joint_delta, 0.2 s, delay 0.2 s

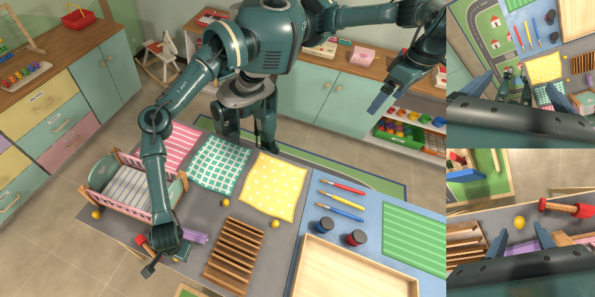R joints 54 68 -71 51 -91 71 35, 419 -622 49, -1 -1 -100, -81 -59 1, 55. L joints 115 15 -88 74 -69 104 -118, 478 45 429, 0 0 -100, 0 -100 0, 110. Torso joints 456. Base. Camera 620 -605 846, -48 35 -81, 55 84 4

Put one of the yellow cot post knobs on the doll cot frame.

R491482499470503486485495 L500499500498500500499500 B500500500
